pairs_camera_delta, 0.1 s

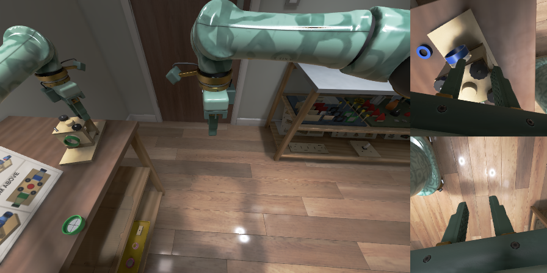R 18 -29 411, 0 67 75, -6 -75 66, 31. L -427 -77 534, -2 68 73, 86 38 -34, 38. Base. Head 3 48. Camera 1220, 0 -67 -74

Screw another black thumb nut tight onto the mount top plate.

R: position x=+0 y=+0 z=+0 | L: position x=+0 y=+0 z=+0 rotation rx=+0.5 ry=-1.3 rz=-1.5 grip=+1 | base forward=+0 left=+0 turn_left=+0.0
